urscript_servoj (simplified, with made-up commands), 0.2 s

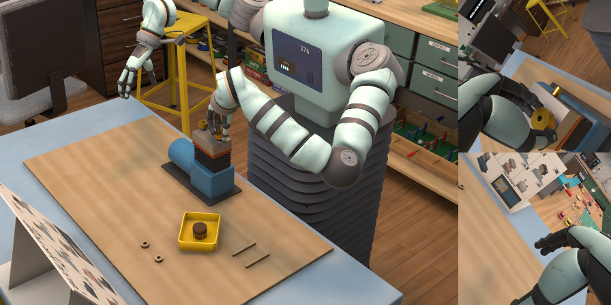R joints 107 85 -88 128 94 -72 85, 474 -209 1049, 0 0 -100, 99 17 0, 81, tips 12 -10 103, 18 89 104, 3 89 105. L joints 65 40 -36 112 127 -104 6, 403 42 1003, 1 1 -100, 22 98 1, 27, tips 14 -19 104, 18 -59 105, 4 -59 105. Torso joints 229. Base. Camera 1161 1010 1767, -53 -65 -55, -78 63 1
right: servoj([1.8673, 1.4883, -1.5339, 2.2378, 1.6356, -1.2611, 1.4769])
right: rq_move(0)
right: set_thumb([0.012, -0.010, 0.103])
right: set_index([0.018, 0.089, 0.104])
right: set_middle([0.003, 0.089, 0.105])
left: servoj([1.1337, 0.7060, -0.6210, 1.9571, 2.2099, -1.8228, 0.1101])
left: rq_move(168)
left: set_thumb([0.014, -0.019, 0.104])
left: set_index([0.018, -0.059, 0.105])
left: set_middle([0.004, -0.059, 0.105])
set_torso([0.229])
set_base([0.000, 0.000, 0.0000])

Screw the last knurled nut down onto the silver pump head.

right: servoj([1.8621, 1.4858, -1.5361, 2.2358, 1.6294, -1.2576, 1.4770])
right: set_thumb([0.012, -0.011, 0.104])
right: set_middle([0.003, 0.090, 0.105])
left: servoj([1.1012, 0.7776, -0.6462, 2.1553, 1.8580, -1.6887, 0.6224])
left: rq_move(147)
left: set_thumb([0.014, -0.016, 0.104])
left: set_index([0.018, -0.063, 0.105])
left: set_middle([0.004, -0.062, 0.105])
set_torso([0.230])
set_base([0.000, 0.000, 0.0006])
